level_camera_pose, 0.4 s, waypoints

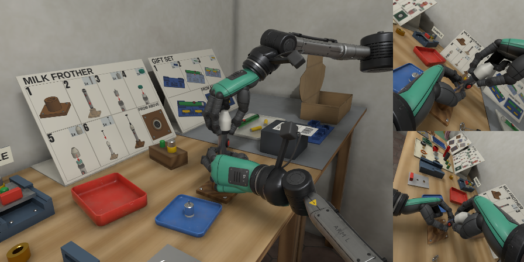R 59 225 632, -13 99 -3, -94 -14 -31, 18, tips 14 31 123, 20 64 125, 3 65 126, -10 43 56, -22 42 50. L 52 288 630, -7 19 98, 100 7 6, 15, tips 17 -32 124, 26 -62 126, 9 -62 125, -10 -43 55, -22 -42 51. Base. Camera 383, -1 34 94, 100 2 0
R515556408487599497406486469018t500500500i500500500m500500500r500500500l500500500 L513572408493519598600507506015t500500500i500500500m500500500r500500500l500500500 B500500500

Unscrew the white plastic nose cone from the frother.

R515554408486599496406486469003t503537482i501477490m501477488 L513573407492519598600507506001t501459478i494523490m497520490
